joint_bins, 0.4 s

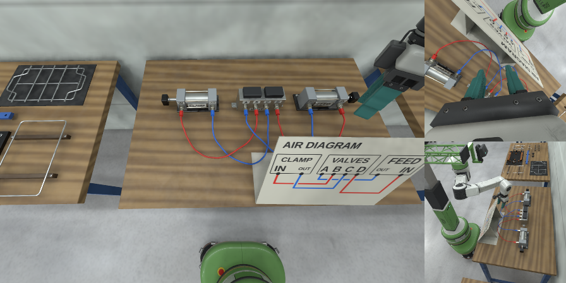R joints 73 106 -93 125 113 -87 -3, 694 -145 1172, -26 2 -97, -76 62 21, 45. Torso joints 562. Base. Head 0 69. Camera 498 195 1457, 36 0 -93, 0 -100 0

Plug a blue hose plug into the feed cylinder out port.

132 120 129 119 137 109 74 121 129 128 128 128 128 128
